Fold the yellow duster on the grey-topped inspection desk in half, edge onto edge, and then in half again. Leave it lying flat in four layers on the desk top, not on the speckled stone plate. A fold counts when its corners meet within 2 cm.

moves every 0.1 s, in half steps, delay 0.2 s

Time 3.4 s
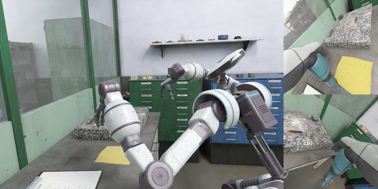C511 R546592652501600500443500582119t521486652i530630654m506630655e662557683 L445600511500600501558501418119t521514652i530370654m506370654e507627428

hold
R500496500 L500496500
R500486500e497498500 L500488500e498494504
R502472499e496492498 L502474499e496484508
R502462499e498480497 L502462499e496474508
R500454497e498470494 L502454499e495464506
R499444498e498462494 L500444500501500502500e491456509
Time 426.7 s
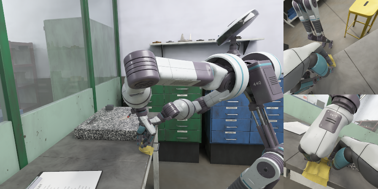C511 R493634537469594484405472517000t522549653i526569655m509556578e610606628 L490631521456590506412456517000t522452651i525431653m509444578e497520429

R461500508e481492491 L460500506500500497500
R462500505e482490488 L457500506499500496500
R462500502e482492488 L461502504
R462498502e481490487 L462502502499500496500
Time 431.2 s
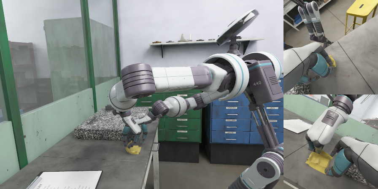C511 R483635540479596482402480510029t522524653i522592655m508555593e602597628 L473632523469595503407469518000t522452651i525431653m509444578e493532433

R484502499499508491500t500503500i500496500m500500501 L490514503495500472500
R486500501498506494500t500499500i500501500 L490514503494500475500
R486502501498506497500t500504500i500496500m500500499 L491514501495500479500
R487502499t500500501i500499500m500499500 L492514503494500482500
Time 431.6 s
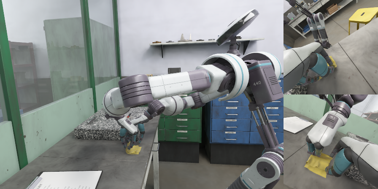C511 R480635540484597481402487514027t521525653i522590655m509555592e599596626 L472635524486599500403486519000t522452651i525431653m509444578e491541436

R492504499500504500500t500500501i500499500m500499500 L494510502495498486500
R494504502t500505499i500495499m500500499 L497510502497500490500
Rt500502499i500499500m500501500 L498504501498500494500
R500500500t500501500
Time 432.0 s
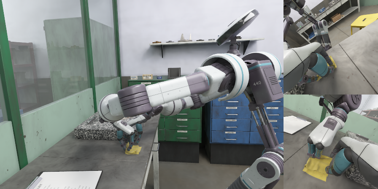C511 R477635540485597480402489518025t521526654i522589654m508554593e597596623 L471638524501600496402501519000t522452651i525431653m509444578e489551441

Ri500502501
Rm500500501
Li501505499
L497502500t500502500i499499500m500500502
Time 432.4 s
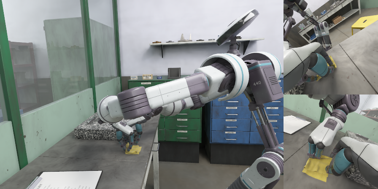C511 R477635540485597480402489518023t521528653i522588655m508555592e597596623 L471638524503600496402503519000t522452651i525431653m509444578e489552442

L496500501t500513502i498489502m500501509
L494500502t499519502i497482502m500500509
L491498501t500518502i498484502m500501511
L488498501i499491500
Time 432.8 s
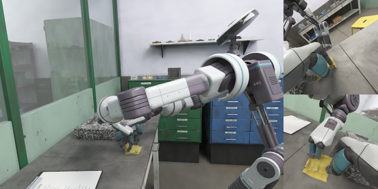C511 R477635540485597481402489518023t521528653i522588655m509554593e597596623 L470638524503600496402503519008t522462653i523421655m509445586e489552442

L487496502t500504500
L487498502
L487498502
L487496502
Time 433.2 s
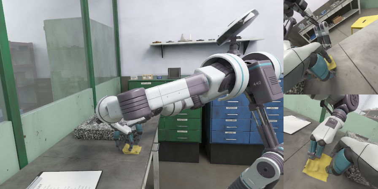C511 R477635540485597481402489518023t521528653i522588655m509554593e597596623 L468638524503600496402503519022t521472653i522412655m509446592e488553442

L488494501
L490492500
L492490499
L496484498501500502500
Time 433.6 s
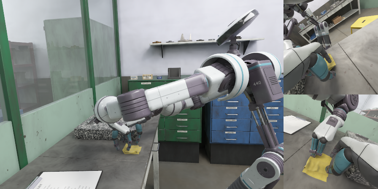C511 R477635540485597481402489518023t521528653i522588655m509554593e597596623 L465637524503600496402503519022t521472653i522412655m509446592e488554443

L503478498501500504500
L512476496502500506500
L521480495501500504500
L525486494
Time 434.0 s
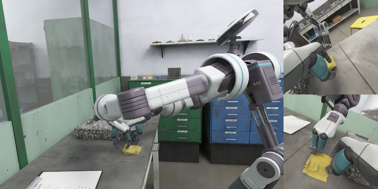C511 R477636540485597481402489518023t521528653i522588655m509554593e597596623 L465633524500600496402501519022t521472653i522412655m509446592e488551442

L526492496
L525500494
L520504493
L512504496
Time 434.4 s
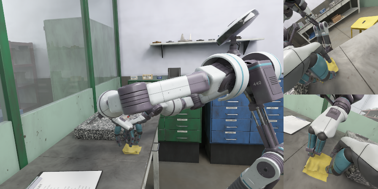C511 R477636540485597480402489518023t521528653i522588655m509554593e598596623 L470631523499600496402500519022t521472653i522412655m509446592e489547439

hold
hold
hold
R493494500500498493500t500498500i499502500
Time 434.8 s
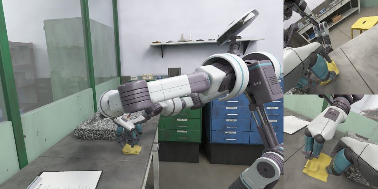C511 R477635540485597481402489518023t521528653i522588655m509554593e598596623 L472631522499600496402500519022t521472653i522412655m509446592e490545438

R487490499497496485500t500497500i499503500
R480492500495496479500
R477500502495498476500
R477504502495500476500e461466476 L500500500
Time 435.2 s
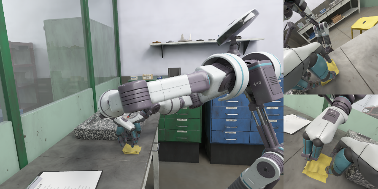C511 R476634540492597479401495517026t521526653i522590655m509554593e595594622 L472631522499600496402500519022t521472653i522412655m509446592e490545438

R480508500495500476500e462456481
R488510501496500478500e465456486
R496512501496500481500e475464489
R502514499498500487500e486482491
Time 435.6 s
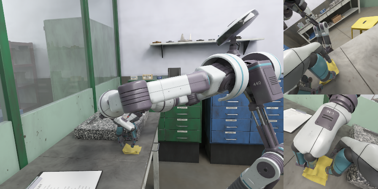C511 R472636540510596476402514516027t521525653i522591655m509554593e586585617 L472631522499600496402500519022t521472653i522412655m509446592e490545438

R504510499500502493500e497496495
R509510499e503504500
R510510497500500500500
R509510499
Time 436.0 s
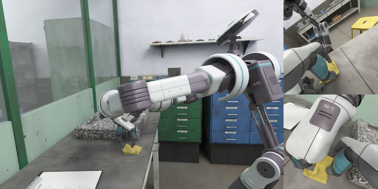C511 R473638540517595474404521516027t521525653i522591655m509554593e585583616 L472631522499600496402500519022t521472653i522412655m509446592e490545438

R507510500501500504500
R504506499501500509500
R504506499502500513500
R506508498503500515500
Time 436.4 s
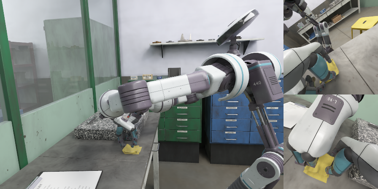C511 R474640540514596475403519516027t521525653i522591655m509554593e586584617 L472631522499600496402500519022t521472653i522412655m509446592e490545438

R506508498502500516500e524532510
R504506499501500512500e518528504
R502504499501500504500i500501499
hold
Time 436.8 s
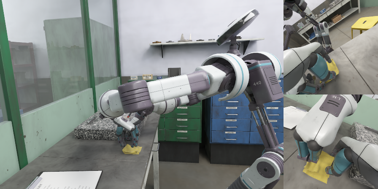C511 R475641540504597476402508516027t521525653i522591655m509554593e589587620 L472631522499600496402500519022t521472653i522412655m509446592e490545438

hold
R503502500500498500500t501498500i500502500
R503502500500496500500t500496500i499504500
R503502500500494500500t500497500i499505501
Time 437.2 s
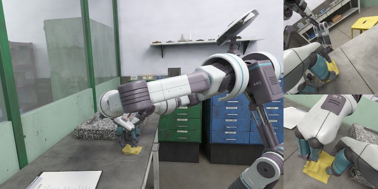C511 R475641540503597477402507516028t521525653i522592654m509554593e591589620 L472631522499600496402500519022t521472653i522412655m509446592e490545438

R503502500
hold
hold
hold
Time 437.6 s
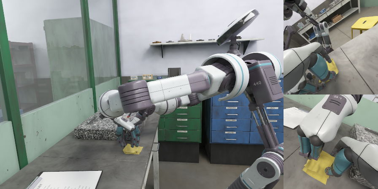C511 R476641539503597477401507513032t521522653i521595655m509554593e591589621 L472631522499600496402500519022t521472653i522412655m509446592e490545438

R503502500501498509500i500502500
R504500499502498520500
R506496501504500526500i500500499
R506494501505500524500i500498500
R504498499
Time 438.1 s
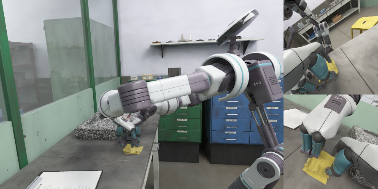C511 R476640539495597478401498513034t521521653i521597655m509554593e594592623 L472631522499600496402500519022t521472653i522412655m509446592e490545438

hold
Rt500499500
hold
Rt500501500i500498500
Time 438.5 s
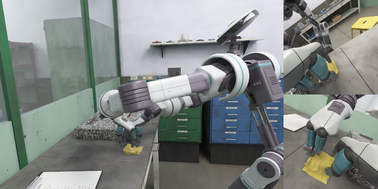C511 R477640540487597480401490512032t521522653i521595655m509554593e596593624 L472631522499600496402500519022t521472653i522412655m509446592e490545438

R502502499500500503500t500505500i501495500
R504502499i501494500
R507502500502500503500t500502500i500497500
R506504501t500507499i500493499m500500497
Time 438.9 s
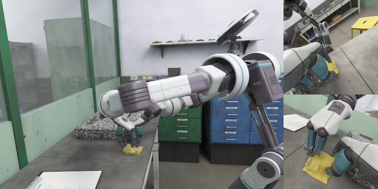C511 R477640539487597480401489512029t522524653i522592655m509554593e596593624 L472631522499600496402500519022t521472653i522412655m509446592e490545438

R503504500499502496500t500511498i501489498m500499496
R498506501496502488500
R496506501496500481500t500505499i501495499m500500496
R493504500496500478500t500500501i500500501m500500496e475474489
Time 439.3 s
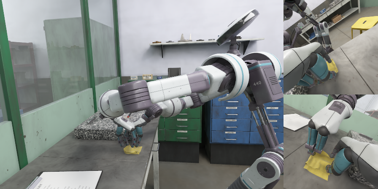C511 R478640539489597480401492513012t522534652i523581653m509554589e596594624 L472631522499600496402500519022t521472653i522412655m509446592e490545438

R496504501496500481500t500498501i500502501m500500496
R496502501496500484500m500500497
Rm500501499
R498500501499500496500m500501501
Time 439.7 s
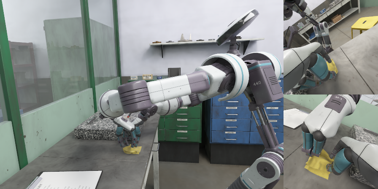C511 R477641539501597477401504513012t522535652i523581654m509554585e593590622 L472631522499600496402500519022t521472653i522412655m509446592e490545438

R500502500m500500503
Rt499499501i499501501m500500504
hold
Rm500500503
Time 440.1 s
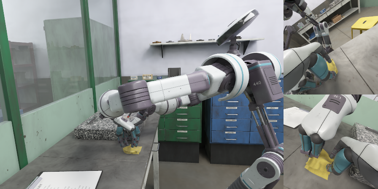C511 R477641539505597476401508513013t522534652i523582654m509554586e592589621 L472631522499600496402500519022t521472653i522412655m509446592e490545438

Rt500501500i500500501
Rm500500502
Ri500501500
R504504499t500497500i499505500m500500502
R507504500t500493500i499509500m500500502
R509502499t500492500i499509500m500500502
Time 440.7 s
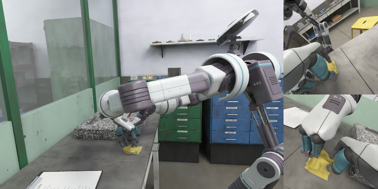C511 R477641539504597476401508513013t521534653i523581655m509554590e592589621 L472631522499600496402500519022t521472653i522412655m509446592e490545438

R507502500t500494500i499509500
R506504498i499507500
R504504499i499506500
R504504499i499505500
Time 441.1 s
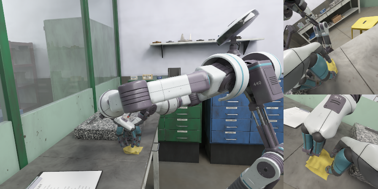C511 R479641539504597476401507513025t521526653i522589655m509554593e592590622 L472631522499600496402500519022t521472653i522412655m509446592e490545438

hold
R503504500
hold
hold
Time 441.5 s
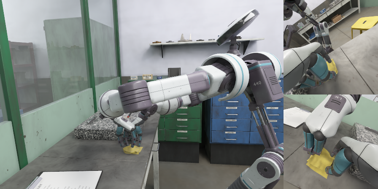C511 R480641539504597476401507513028t521525653i522593654m509554593e593590623 L472631522499600496402500519022t521472653i522412655m509446592e490545438

Rt501503499i500499500
Rt500507499i500495500m500500497
Ri500494500m500499496
Rt500506500i500494500
R500502500m500500496
